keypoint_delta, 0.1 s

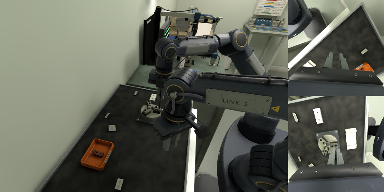R 87 442 578, 0 100 0, 94 0 -35, 4. L 94 429 314, 0 100 0, -87 0 -48, 20. Base. Camera 1530, 2 60 80, 100 -3 0

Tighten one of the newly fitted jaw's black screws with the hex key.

R499500500504500489498499511 L500500500 B500500500
